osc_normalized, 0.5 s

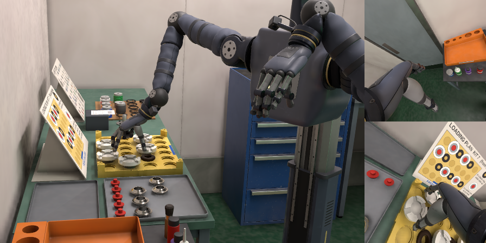R 315 -524 918, 0 0 -100, 80 -60 0, 95, tips 16 -8 124, 24 101 126, 6 103 126, -10 41 60, -22 39 54. L 468 250 1272, 0 0 -100, -100 0 0, 96, tips 15 12 123, 21 -106 124, 4 -106 125, -13 -107 122, -28 -104 102. Base. Camera 1276 875 1524, -63 -72 -28, -76 65 3

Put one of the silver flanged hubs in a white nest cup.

[0.000, -0.001, 0.014, 0.000, 0.000, 0.000, -1.00, 0.000, 0.000, 0.000, 0.000, 0.000, 0.000, 0.000, 0.000, 0.000, 0.001, 0.005, 0.008, 0.004, -0.007, 0.019, 0.000, 0.000, 0.000, 0.000, 0.000, 0.000, -1.00, 0.000, 0.000, 0.000, 0.000, 0.000, 0.000, 0.000, 0.000, 0.000, 0.000, 0.000, 0.000, 0.000, 0.000, 0.000, 0.000, 0.000, 0.000]
